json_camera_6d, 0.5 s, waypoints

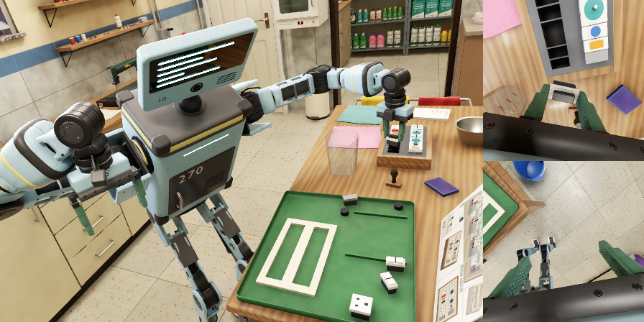R -264 113 762, 16 86 48, -77 41 -49, 110. L 548 -90 1297, 16 86 48, 65 27 -71, 44. Base. Camera 757, -16 -86 -48
{"right": {"position": [-0.264, 0.113, 0.762], "rotation": [0.616, 0.292, -0.731, -0.771, 0.411, -0.486], "gripper": 0.110}, "left": {"position": [0.548, -0.090, 1.297], "rotation": [0.740, -0.424, 0.521, 0.653, 0.268, -0.709], "gripper": 0.044}, "base": [0.000, 0.000, 0.000]}

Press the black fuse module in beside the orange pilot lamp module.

{"right": {"position": [-0.264, 0.113, 0.762], "rotation": [0.616, 0.292, -0.731, -0.771, 0.410, -0.486], "gripper": 0.110}, "left": {"position": [0.603, -0.139, 1.404], "rotation": [0.457, -0.502, 0.734, 0.874, 0.100, -0.475], "gripper": 0.034}, "base": [0.000, 0.000, 0.000]}
